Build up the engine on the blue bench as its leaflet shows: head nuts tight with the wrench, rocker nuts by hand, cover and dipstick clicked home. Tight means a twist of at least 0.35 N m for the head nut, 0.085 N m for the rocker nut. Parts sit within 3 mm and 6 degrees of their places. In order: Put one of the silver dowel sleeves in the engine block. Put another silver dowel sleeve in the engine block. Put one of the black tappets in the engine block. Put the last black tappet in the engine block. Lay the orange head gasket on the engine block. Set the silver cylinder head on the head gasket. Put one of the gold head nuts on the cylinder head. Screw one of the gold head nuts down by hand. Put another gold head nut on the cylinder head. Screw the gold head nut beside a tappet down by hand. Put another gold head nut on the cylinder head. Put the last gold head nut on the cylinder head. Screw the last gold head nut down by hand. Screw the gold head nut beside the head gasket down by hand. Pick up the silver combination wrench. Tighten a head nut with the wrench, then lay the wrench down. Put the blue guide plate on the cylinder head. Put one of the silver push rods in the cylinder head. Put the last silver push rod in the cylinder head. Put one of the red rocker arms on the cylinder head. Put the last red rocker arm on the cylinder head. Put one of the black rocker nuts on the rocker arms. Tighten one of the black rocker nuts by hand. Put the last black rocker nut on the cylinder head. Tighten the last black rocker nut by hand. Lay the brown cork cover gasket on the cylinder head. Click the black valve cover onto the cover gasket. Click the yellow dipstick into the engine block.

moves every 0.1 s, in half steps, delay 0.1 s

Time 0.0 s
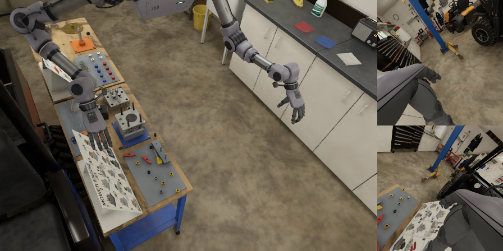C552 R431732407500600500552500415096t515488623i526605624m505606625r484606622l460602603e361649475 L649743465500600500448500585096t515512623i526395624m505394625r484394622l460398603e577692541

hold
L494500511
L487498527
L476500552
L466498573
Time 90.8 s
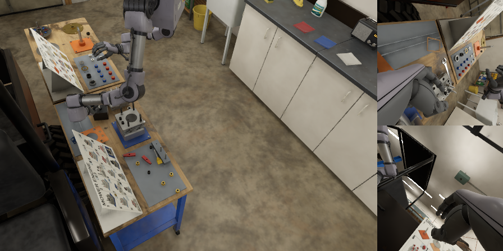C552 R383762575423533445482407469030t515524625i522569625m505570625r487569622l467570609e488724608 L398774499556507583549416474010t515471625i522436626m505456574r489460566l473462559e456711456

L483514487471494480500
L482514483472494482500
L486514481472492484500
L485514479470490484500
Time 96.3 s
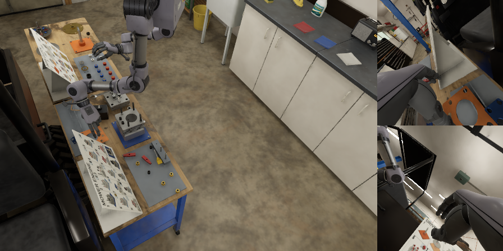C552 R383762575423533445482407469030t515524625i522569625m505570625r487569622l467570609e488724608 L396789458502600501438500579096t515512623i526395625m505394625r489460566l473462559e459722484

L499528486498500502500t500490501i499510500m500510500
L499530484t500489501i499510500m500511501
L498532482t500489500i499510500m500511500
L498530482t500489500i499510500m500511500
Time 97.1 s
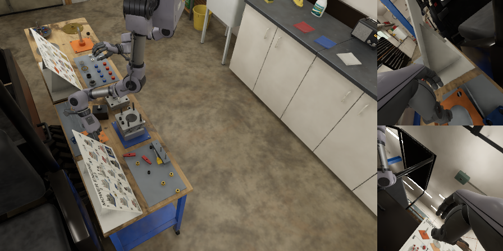C552 R383762575423533445482407469030t515524625i522569625m505570625r487569622l467570609e488724608 L396802452501600501438500579053t515488625i523421626m505419625r489460566l473462559e454722483

L500526498t500501500i500501500m500501500
L500520500t500496500i500502500m500503500r500500499l500500499
L498514500t500499500i500501500m500501500r500500501l500500501
L500508500l500500501
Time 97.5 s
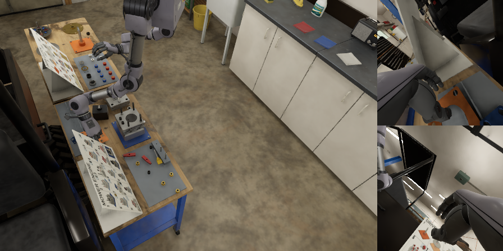C552 R383762575423533445482407469030t515524625i522569625m505570625r487569622l467570609e488724608 L396807451501600501438500579048t515486624i523423626m505423625r489460566l473462559e451722484

Lt500499500i500499500r500500501l500500501
hold
hold
L500504500
L502508498
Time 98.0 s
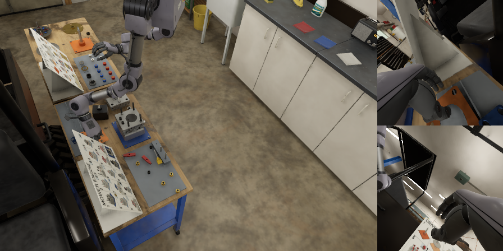C552 R383762575423533445482407469030t515524625i522569625m505570625r487569622l467570609e488724608 L396808451501600501438500579046t516484624i523423626m505423625r489460567l473462560e450722485

L502510498
L500512498
L500514500
L500514500
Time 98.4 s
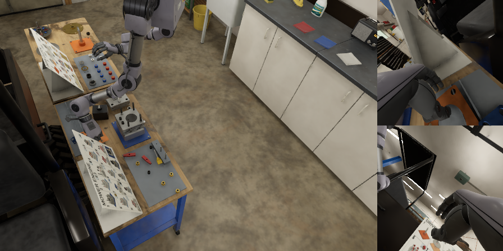C552 R383762575423533445482407469030t515524625i522569625m505570625r487569622l467570609e488724608 L396811451501600501438500579046t516484624i523423626m505423625r489460567l473462560e449721485

L502514500
L500512498
L500508500
L500506500
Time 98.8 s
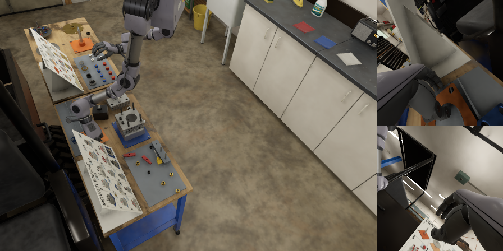C552 R383762575423533445482407469030t515524625i522569625m505570625r487569622l467570609e488724608 L396813450501600501438500579045t515483624i523423626m505423625r489460567l473462560e447721486

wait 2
L502504500500502500500
L502504500498506500500
L500502500498508500500t501499500
L500500500500510500500t501499500
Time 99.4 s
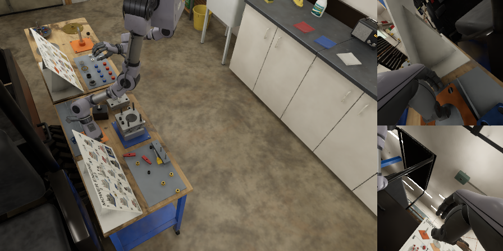C552 R383762575423533445482407469030t515524625i522569625m505570625r487569622l467570609e488724608 L396813450500600500440500580045t515484624i523423626m505424625r489460567l473462560e448721486

L500500498500512500500
L500500498500512500500
L498500498500512500500m500499500
L498502498500510500500
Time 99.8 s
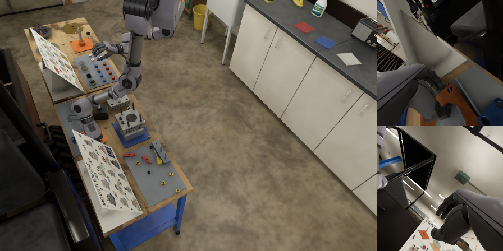C552 R383762575423533445482407469030t515524625i522569625m505570625r487569622l467570609e488724608 L396813450500600501446500584045t516483624i523423626m505423625r489460567l473462560e450722486

L498502498500508500500
L500502500500506500500t499500500
hold
hold
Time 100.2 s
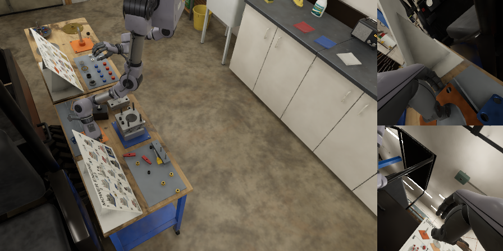C552 R383762575423533445482407469030t515524625i522569625m505570625r487569622l467570609e488724608 L395813450500600501451500587045t515483624i523423626m505423625r489460567l473462560e451722486

Lt500499500i500502500m500501500
Lt500495500i500505500m500505500
hold
Li500501500m500505500
Lt500496500m500505500
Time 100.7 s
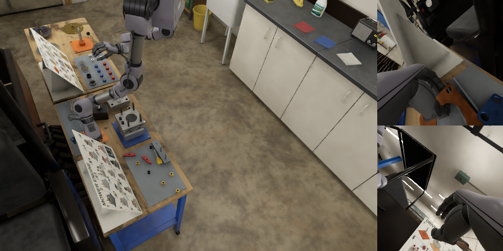C552 R383762575423533445482407469030t515524625i522569625m505570625r487569622l467570609e488724608 L395813450500600500452500588039t515480624i523424626m505427625r489460567l473462560e451722486

Lt500496500
Lt500496500m500505500
Lt500495500m500505500
Lt500495500
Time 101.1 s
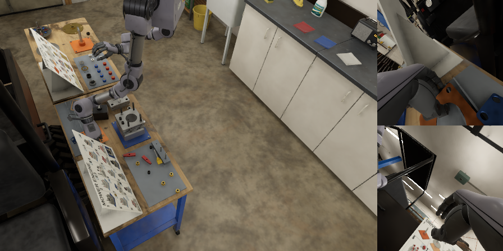C552 R383762575423533445482407469030t515524625i522569625m505570625r487569622l467570609e488724608 L395813450500600501452499588035t515478625i523423626m505433625r489460567l473462560e451722486

L502502500t500494500m500500501
L502500500t500494500m500499500
Lt500497499i500503499m500502499
L502500500t501493498i500505499m500506498r500500498l500500498
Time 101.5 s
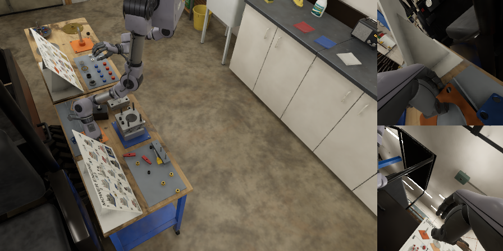C552 R383762575423533445482407469030t515524625i522569625m505570625r487569622l467570609e488724608 L395813450500600501452499588031t515474625i523424626m505433626r489460567l473462560e451722486

L502500500t501494498r500500497
Lr500500497l500500497
Li500501500r500500497
Lr500500497l500500498
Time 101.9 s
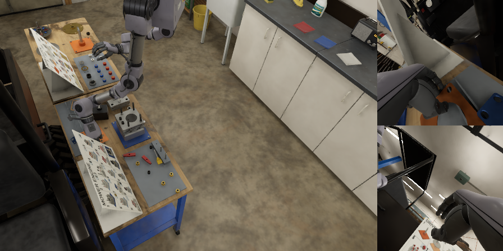C552 R383762575423533445482407469030t515524625i522569625m505570625r487569622l467570609e488724608 L395813450500600501452500588026t515473624i523428625m505436625r489460563l473462557e451722486

Li500501500m500504499r500500497l500500498
Lt501495499r500499498l500500498
Ll500499498
Lm500504499
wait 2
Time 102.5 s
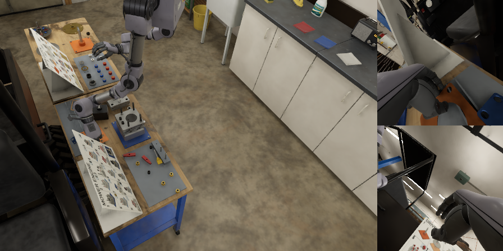C552 R383762575423533445482407469030t515524625i522569625m505570625r487569622l467570609e488724608 L395813450500600500452500588025t515473624i523429625m505436625r489459560l473462554e451722486

L502502502
hold
L505502503
L507500505
L508502507t500494499i500501500l500500501
L507502505t500495499
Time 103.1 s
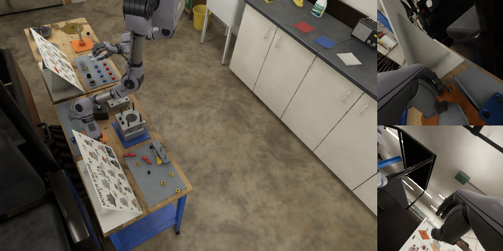C552 R382762575423533445483407469030t515524625i522569625m505570625r487569622l467570609e488724608 L396813450500600500452500588022t515471623i523429625m505438625r489459560l473462554e452722486

L505502505t500494499i500502500m500503499l500499500
L507502505t501495499r500499499l500499499
L505500505t501495499i500502500m500504499r500499498l500499498
Lt501495499m500505498
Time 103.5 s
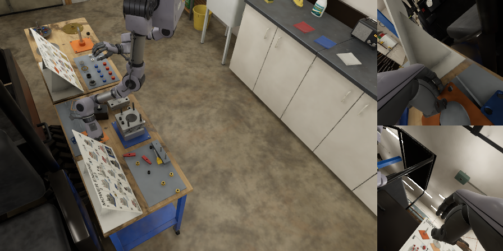C552 R383762575423533445482407469030t515524625i522569625m505570625r487569622l467570609e488724608 L397813451500600501452500588017t515466623i522431625m505438625r488459560l473461554e454722486

Lr500499498l500500498
L500500500r500499498
Ll500499498
hold
Lt500496499m500504498
Lt500501500i500499500m500500499r500501502l500501502
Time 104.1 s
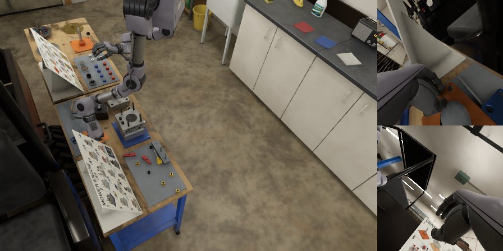C552 R383762575423533445482407469030t515524625i522569625m505570625r487569622l467570609e488724608 L398813452500600501452500588016t516466623i522431625m505438625r488457556l472460551e454722486

Lt500509501i500496500m500493500r500502506l501503505
Lt499515501i501494500m500488500r500502508l500501505
Lt499516502m500488501l501502506
Lm500493500r500501504l500501505
Ll500501503
